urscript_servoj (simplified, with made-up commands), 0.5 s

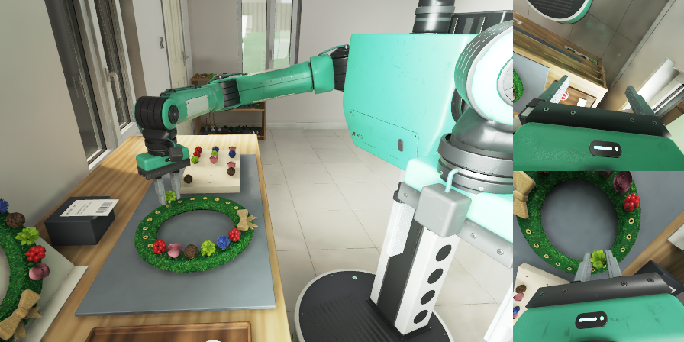R joints 76 26 -78 83 77 -95 121, 657 -111 119, -1 0 -100, 91 42 -1, 28. L joints 85 82 -71 127 -82 101 -135, 417 402 253, 0 0 -100, 0 100 0, 110. Torso joints 607. Base. Camera 677 544 485, -32 -84 -43, -94 35 1
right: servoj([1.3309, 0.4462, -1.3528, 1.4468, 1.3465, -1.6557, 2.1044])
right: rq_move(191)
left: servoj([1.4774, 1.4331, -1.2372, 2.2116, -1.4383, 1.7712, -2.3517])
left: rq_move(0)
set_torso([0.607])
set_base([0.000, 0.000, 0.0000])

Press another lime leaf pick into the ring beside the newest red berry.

right: servoj([1.3534, 0.2352, -1.3645, 1.1496, 1.3157, -1.6197, 2.0213])
right: rq_move(254)
left: servoj([1.4794, 1.4322, -1.2357, 2.2124, -1.4354, 1.7736, -2.3496])
set_torso([0.606])
